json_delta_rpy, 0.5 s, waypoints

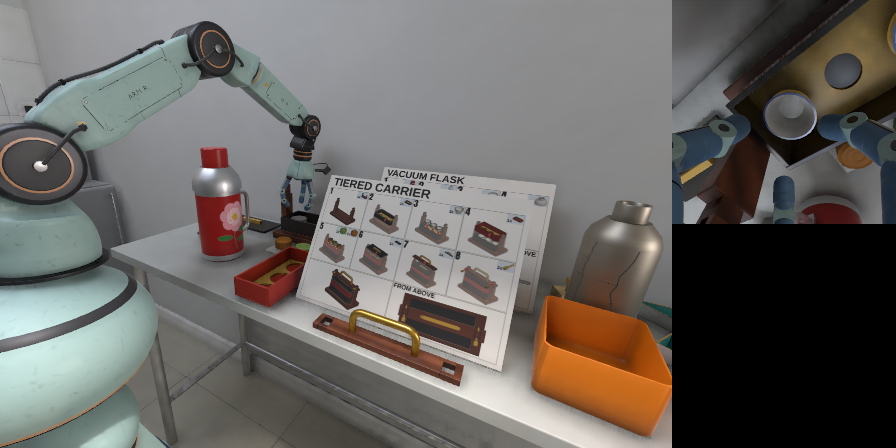R 589 -199 972, 5 11 -99, -99 -13 -6, 58, tips 0 -37 147, 32 19 146, -32 18 146. Base. Camera -342 -585 1238, 91 25 -32, 27 -96 3

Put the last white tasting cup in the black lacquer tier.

{"arm": {"position": {"x": -7.0, "y": 38.3, "z": 100.2}, "rotation": {"roll": -1.6, "pitch": -0.8, "yaw": 16.8}, "thumb": {"thumb_x": 0.0, "thumb_y": -0.1, "thumb_z": 0.0}, "index": {"index_x": -0.6, "index_y": -0.6, "index_z": -0.1}, "middle": {"middle_x": 0.2, "middle_y": 0.2, "middle_z": -0.1}}, "base": {"forward": 0.1, "left": 0.0, "turn_left": 0.0}}
